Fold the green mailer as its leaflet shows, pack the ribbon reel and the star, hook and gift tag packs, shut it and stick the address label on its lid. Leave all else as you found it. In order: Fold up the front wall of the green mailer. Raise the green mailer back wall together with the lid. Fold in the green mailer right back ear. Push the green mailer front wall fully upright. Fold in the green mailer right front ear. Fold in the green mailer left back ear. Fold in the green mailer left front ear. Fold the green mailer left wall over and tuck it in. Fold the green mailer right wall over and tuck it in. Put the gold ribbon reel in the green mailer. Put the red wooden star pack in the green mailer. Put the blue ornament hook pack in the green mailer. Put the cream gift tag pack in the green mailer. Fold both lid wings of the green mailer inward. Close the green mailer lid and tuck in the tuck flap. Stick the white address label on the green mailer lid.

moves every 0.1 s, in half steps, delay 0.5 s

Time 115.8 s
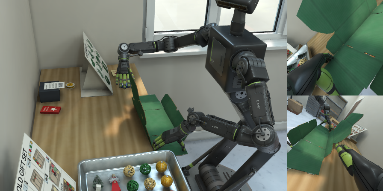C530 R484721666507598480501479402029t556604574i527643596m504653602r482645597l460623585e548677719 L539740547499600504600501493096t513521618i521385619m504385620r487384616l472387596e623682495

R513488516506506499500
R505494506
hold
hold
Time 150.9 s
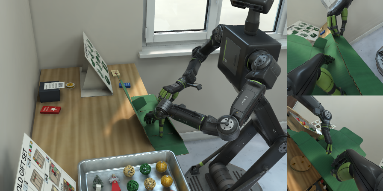C530 R539728625458583463438444445005t515537624i521557625m504557626r488555620l472559609e597696729 L526738585498600502535502406096t515512622i521393624m504392625r487392621l472395601e595689520

R495502498r499504502 Lm501511502
R492502497500498500500
R489502496
R488504495r500504502
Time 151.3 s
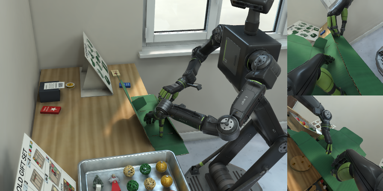C530 R538728625458583463438444445005t515537624i521557625m504557626r488557621l472559609e597696729 L526738585498600502535502406096t515512622i521393624m504392625r487392621l472395601e595689520

R488504495 Lm500511503
R488504495 Lt500498501i500502501m500504501
R489504496e484494499 Lt500493502i500505502m500503501
R489506496501498497500 Lt500488503i500508502m500504501
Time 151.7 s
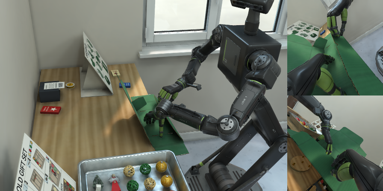C530 R538729625458583462439444444005t515537624i521557625m504557626r487557621l472559609e596696729 L525738585498600502535502406096t515512622i521393624m504392624r487392621l472395601e595689521

R489506496
R489508496500500500500r499505502 Lt500490503i500503501
R491508496 Lt500494502i500499500m500504502
R497500499 Lt500497501i500498500m500503502
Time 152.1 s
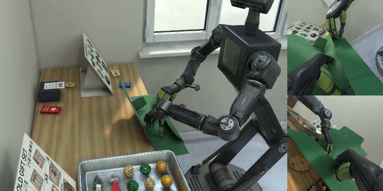C530 R536729624458583462439444444005t515537624i521557625m504557626r488557622l472559609e595696728 L526738585498600502535502406096t515512622i521394624m504392624r487392621l472395601e595689521

Rr499507503 Lt501499500
R497502499
Rr499507502
hold
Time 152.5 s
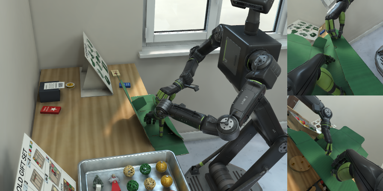C530 R535730624459583462439444444005t515537624i521557625m504556625r488555621l472559609e593696728 L526738585499600501535501406096t515510623i521398625m504391623r487392621l472395601e594689521

hold
Rr499507502 Lt500499500i500498499
Lt501500500
Rr499507503 Lt500501500
Li500498499
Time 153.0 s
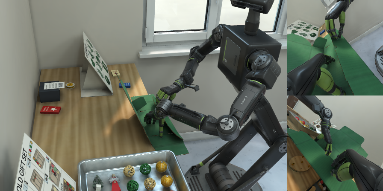C530 R535730624458583462439444444005t515537624i521557625m504556625r488557621l472559609e593695728 L526738585499600501535501406096t515510623i521397625m503391623r487392621l472395601e594689521

hold
Lm501502502
Lt501501500i500499500
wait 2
Lt501500500
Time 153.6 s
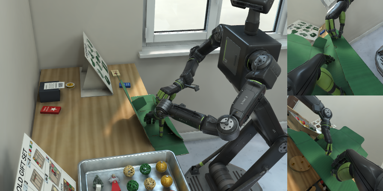C530 R535730624458583462439444444005t515537624i521557625m504556625r487557622l472559609e593696728 L526738585499600501535501406096t515511623i521395624m503391623r487392621l472395601e594689521

Lt500498501i500502501
Rr499506502
Lm500503502
Lm500502501
Lt501500500i501500500
Li500499500
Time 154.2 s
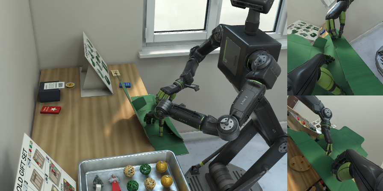C530 R535730624458583462439444444005t515537624i521557625m504556625r487557622l472559609e593696728 L526738585499600501535502406096t515511623i521394624m504391623r487392621l472395601e594689521

Lt501501500
hold
Lt501497501i500501500m501503502
L506528495
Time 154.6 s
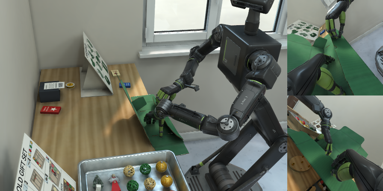C530 R535730624458583462439444444005t515537624i521557625m504556625r487557622l472559609e593696728 L526738585499600501535501406096t514511623i521395624m503391623r487392621l472395601e594689521

Lt501498500
Lt500497501
Lt500493501i500503501m500504502
Lt500491502i500504501
Lt500494501i500502501
Lt501496501m500503502
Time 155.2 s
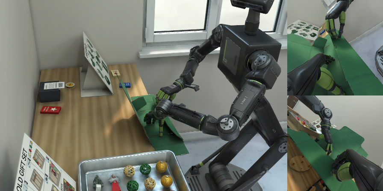C530 R535730624458583462439444444005t515537624i521557625m504556625r487557621l472559609e593696728 L526738585499600501535501406096t515511623i521394624m504391623r487392621l472395601e594689521

Rr500506503 Lt501498501i500499500
Lt501499501
Lt501500500
Li500498499m501502502
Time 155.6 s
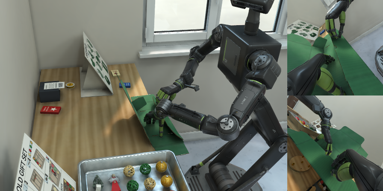C530 R535730624458583462439444444005t515537624i521557625m504556625r487557622l472559609e593696728 L526738585499600501535501406096t514511623i521396624m504391623r487392621l472395601e594689521

Rr499506502 Lt500501500
hold
hold
hold
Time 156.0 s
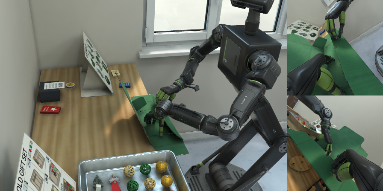C530 R535730624458583462439444444005t515537624i521557625m504556625r488557622l472559609e593695728 L526738585499600501535501406096t515511623i521396625m503391623r487392621l472395601e594689521

hold
hold
hold
hold
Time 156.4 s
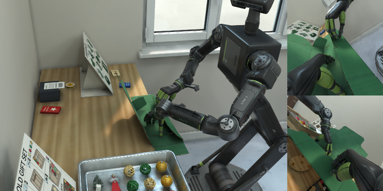C530 R535730624458583462439444444005t515537624i521557625m504556625r488557622l472559609e593695728 L526738585499600501535501406096t515511623i521394624m504391623r487392621l472395601e594689521

hold
Lt500501500
Rr499506501
hold
Lt501500500m500502502
Lt500495501i500503501m500503502
Lt500491502i500505502m500504502
Lt500489503i500505502m500505502
Rr499505503
Lt501494502i500502500m500504502
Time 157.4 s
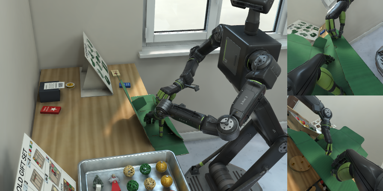C530 R535730624458583462439444444005t515537624i521557625m504556625r487558621l472559609e593696728 L526738585499600501535502406096t515512623i521394624m504391623r487392621l472395601e594689521

Lt501497501i501500500
Lt501498501i500499500m500503502
Lt501499500i500498499
Lt501500500i500498499
Lm500502502
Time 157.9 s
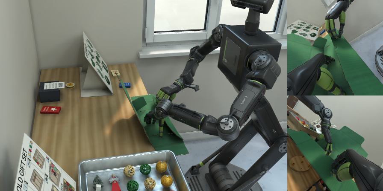C530 R535730624458583462439444444005t515537624i521557625m504556625r487558621l472559609e593696728 L526738585499600501535501406096t514510624i521396625m504391623r487392621l472395601e594689521

Rr500505502 Lt501500500
Li500499500
Lt500501500
hold
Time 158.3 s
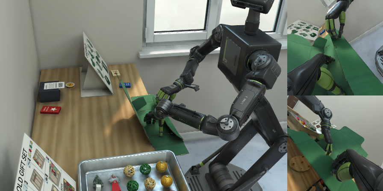C530 R535730624458583462439444444005t515537624i521557625m504556625r487557622l472559609e593696728 L526738585499600501535501406096t515511623i521396625m504391623r487392621l472395601e594689521

hold
Lt501499500
hold
R497502499 Li500501500
R503498501 Lt501496502i500502501m501503502
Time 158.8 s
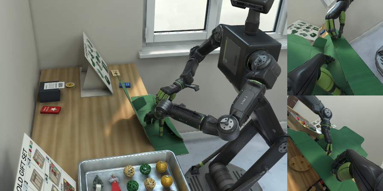C530 R535730624458583462439444444005t515537624i521557625m504556625r488557622l472559609e593695728 L526738585499600501535501406096t515512623i521394624m504391623r487392621l472395601e594689521

R512490505r499505501
R525486510501496497500r499504501 Lt500498501i500501500m500502502
R536484513501492497500 Li501500500
R541490515499490498500r499500500
R541496520500488500500r500499500 Lt500496501i500501501m500503502
